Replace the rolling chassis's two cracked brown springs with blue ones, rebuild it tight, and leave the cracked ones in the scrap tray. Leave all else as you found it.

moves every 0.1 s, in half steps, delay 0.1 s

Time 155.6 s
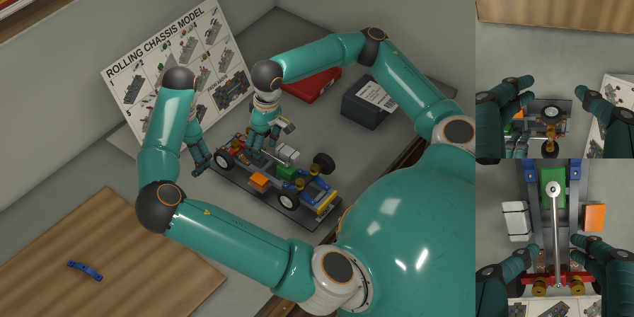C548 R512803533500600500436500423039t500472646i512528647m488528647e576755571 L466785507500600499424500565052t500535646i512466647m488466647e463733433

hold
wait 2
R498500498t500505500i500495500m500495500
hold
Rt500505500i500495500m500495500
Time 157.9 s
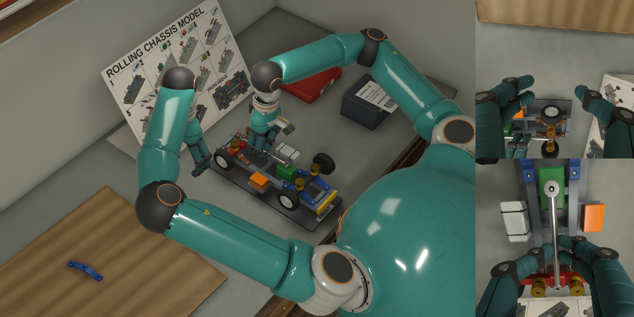C548 R512803533500600500436500423002t500491645i512510646m488510646e575755570 L466785507500600499424500565052t500535646i512466647m488466647e463733433

R500494500
R500492500
R500492500
R500492500
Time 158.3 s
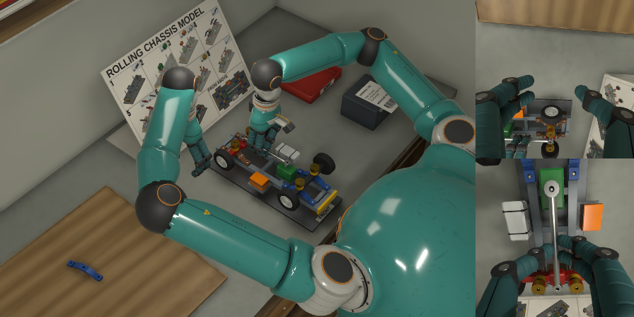C548 R512802533500600500436500423002t500491645i512510646m488510646e575755570 L466785507500600499424500565052t500535646i512466647m488466647e463733433

R500490500
R500488500
R500488500
R500490500
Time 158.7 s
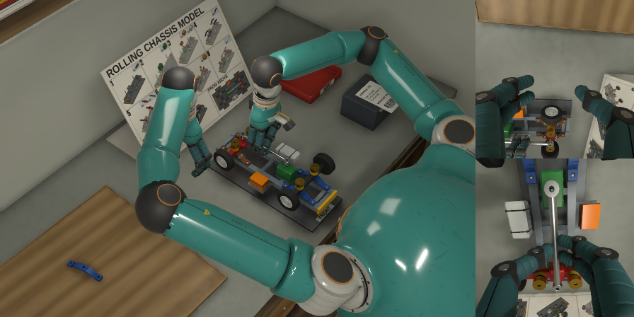C548 R512800533500600500436500423002t500491645i512510646m488510646e575754570 L466785507500600499424500565052t500535646i512466647m488466647e463733433

R500492500
R500494500
hold
hold
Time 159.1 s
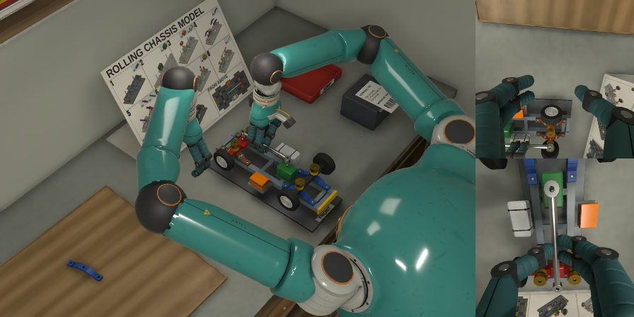C548 R512798533500600500436500423002t500491645i512510646m488510646e575753570 L466785507500600499424500565052t500535646i512466647m488466647e463733433

hold
R509498507
R521494516
R536492527
